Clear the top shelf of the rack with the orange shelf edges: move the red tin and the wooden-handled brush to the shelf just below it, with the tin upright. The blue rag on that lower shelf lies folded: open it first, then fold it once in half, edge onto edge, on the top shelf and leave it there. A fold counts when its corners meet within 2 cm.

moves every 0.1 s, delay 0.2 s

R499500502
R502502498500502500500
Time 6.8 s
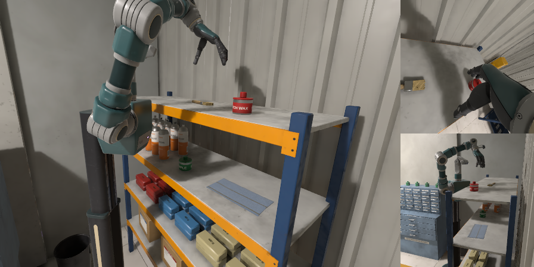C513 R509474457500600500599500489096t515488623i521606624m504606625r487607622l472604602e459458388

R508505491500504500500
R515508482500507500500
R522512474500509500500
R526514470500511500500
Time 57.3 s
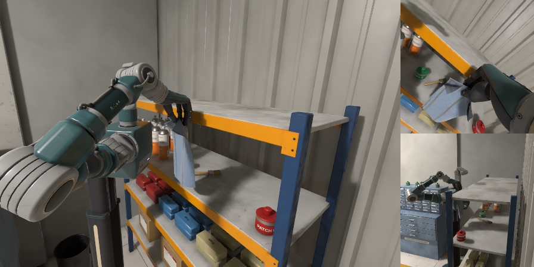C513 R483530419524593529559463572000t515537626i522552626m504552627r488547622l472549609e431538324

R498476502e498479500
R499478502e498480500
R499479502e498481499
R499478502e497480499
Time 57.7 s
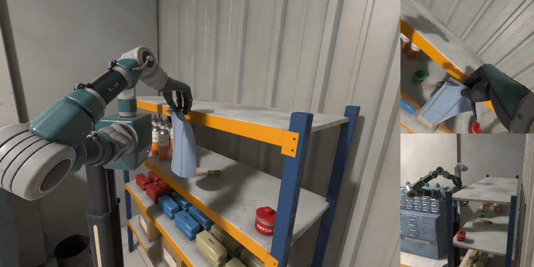C513 R482519419524593529559463572000t515537626i522552626m504552627r488547622l472549609e431526324

R499477501e497480499
R499477501e498480499
R499479502e497481499
R499482502e496482499
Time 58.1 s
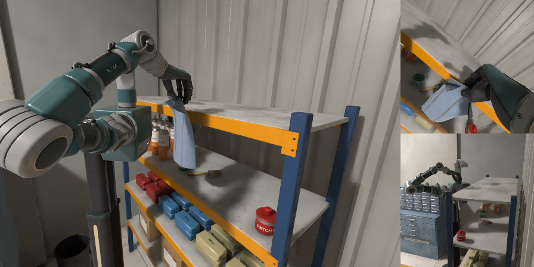C513 R483509419524593529559463572000t515537626i522552626m504552627r488547622l472549609e431517324

R498485502e496486499
R499489502e497491499
R499494502e499496500
Re497500499
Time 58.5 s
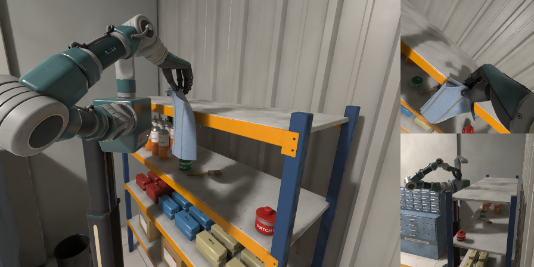C513 R482502419524593529559463572000t515537626i522552626m504552627r488547622l472549609e431510324

hold
hold
hold
R500497508498500501500
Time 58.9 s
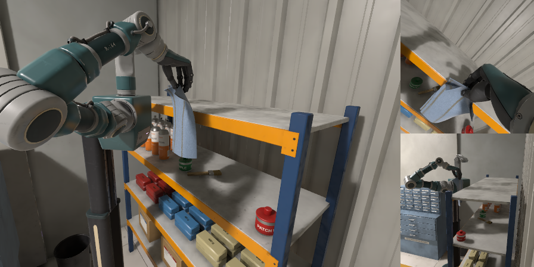C513 R483502419524593529559463572000t515537626i522552626m504552627r488547622l472549609e430509324

R502497513497499502500
R502498511
R501499505499500501500
hold
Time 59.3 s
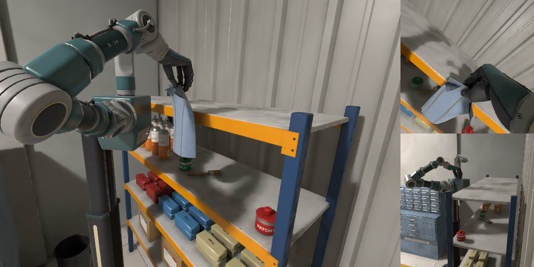C513 R483501421522594527559465573000t515537626i522552626m504552627r488547622l472549609e433506325

hold
hold
hold
R499499503
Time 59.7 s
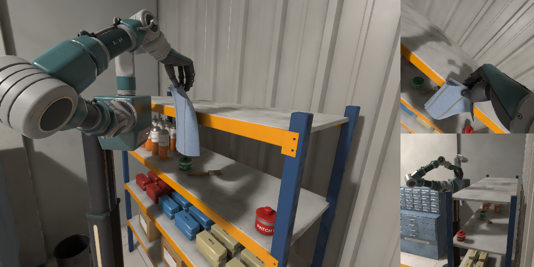C513 R483501422521594526559466573000t515537626i522552626m504552627r488547622l472549609e434505326

hold
hold
hold
hold
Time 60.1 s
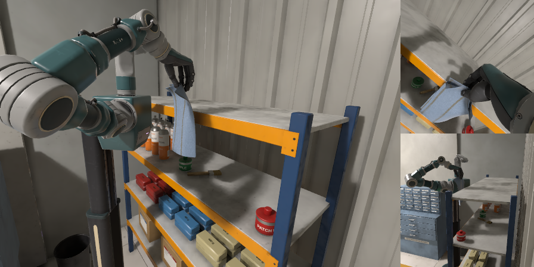C513 R483501422521594526559466573000t515537626i522552626m504552627r488547622l472549609e434505326

R507501511499500501500
R516502520497500503500
R524504527495500504500
R527504529495500504500
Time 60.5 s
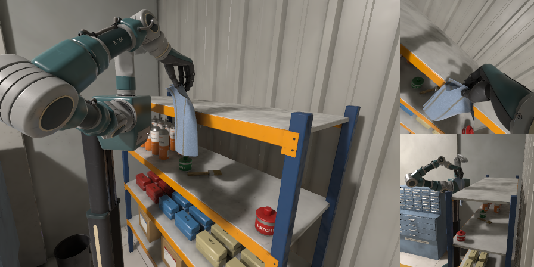C513 R484501423521594526559467573000t515537626i522552626m504552627r488547622l472549609e436504326

R527504529495500504500
R526504529495500504500
R525504529495500503500e529478525
R525505529495500503500e527479526
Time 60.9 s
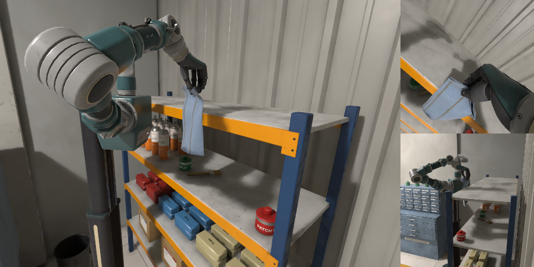C513 R497503435514597518561477576000t515537626i522552626m504552627r488547622l472549609e454490337

R525505529495500503500
R525505528496500503500
R526506528497501502500
R525506527497501502500
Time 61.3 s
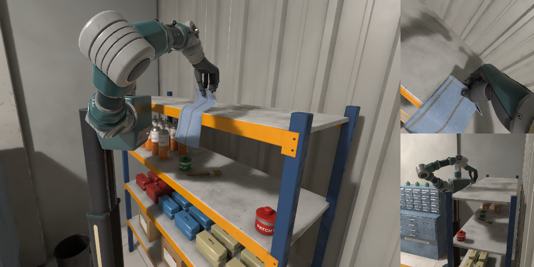C513 R508505447508599510562487577000t515537626i522552626m504552627r488547622l472549609e467482349

R524506527497500502500e521492527
R524505527498500502500
R523505527498500501500
R524506527497500501500
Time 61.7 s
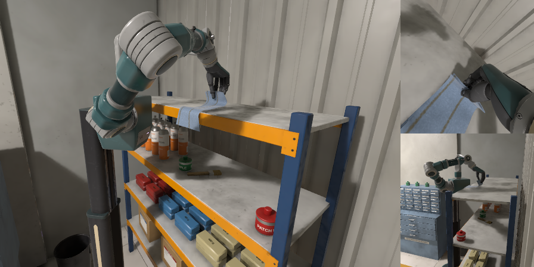C513 R517508456505600506563492577000t515537626i522552626m504552627r488547622l472549609e474479359

R524506527497500502500
R524506527498500502500
R522507526498500501500e516500530
R520508523498500501500e513501527
